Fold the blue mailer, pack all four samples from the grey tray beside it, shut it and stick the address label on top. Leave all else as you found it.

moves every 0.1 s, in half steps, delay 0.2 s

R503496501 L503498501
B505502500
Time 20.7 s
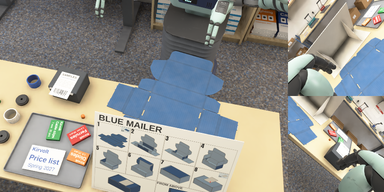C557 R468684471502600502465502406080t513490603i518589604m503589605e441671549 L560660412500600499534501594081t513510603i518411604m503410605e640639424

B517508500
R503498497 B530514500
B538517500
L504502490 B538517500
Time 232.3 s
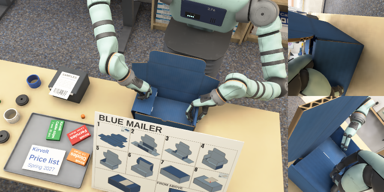C557 R501718385499600500596501473000t514550596i518553602m504530598e466643452 L555731370484585450597503474004t509465602i517449603m504448603e642728405

hold
L495528493
L495530493
L495532493
L494536492
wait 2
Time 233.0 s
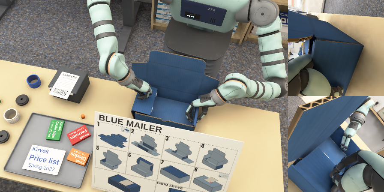C557 R501718385499600500596501473000t514550596i518553602m504530599e466643452 L555731370484585450597503475004t509465602i517449603m504448603e642728405

hold
hold
hold
hold
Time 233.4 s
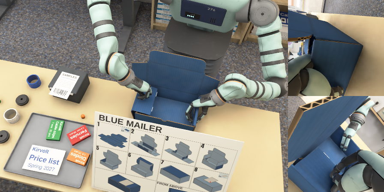C557 R501718385499600500596501473000t514550596i518553602m504530599e466643452 L555732370484585450597503475004t509465602i517449603m504448603e642728405

hold
hold
hold
hold
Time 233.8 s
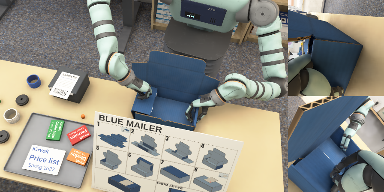C557 R501718385499600500596501473000t514550596i518553602m504530599e466643452 L555732370484585450597503475004t509465602i517449603m504448603e642728405

R494518501503500501500t503514490
R489504500500500496500t502509494i499488497m500504502 L495528493
R485488500498498490500t500489504i500499501m499516505 L495524493
R484476498496498486500t498467508i500511502m499530506 L495522493
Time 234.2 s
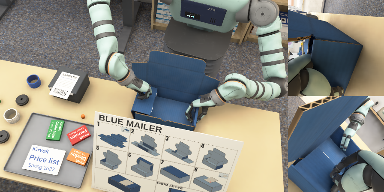C557 R501718385499600501596501473000t514550596i518553602m504531599e466643452 L555732370484585450597503475004t508465602i517449603m504448603e642728405

R486472497496500486500t498464509i500514502m500532506 L496520495
R485484500496500484500t498470505m500521502 L498518496
R486496502496500484500m500511500
R484502503496500484500
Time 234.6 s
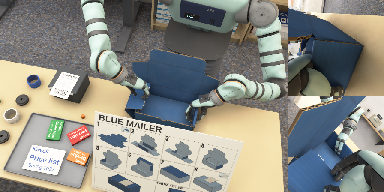C557 R498713385509600498596491474029t513521605i518564605m504561606e462644455 L555732370484585450597503474004t509465602i517449603m504448603e642728405

R484502503493500483500
R484506503493502483500
R486508502493502483500
R494510501491502484500
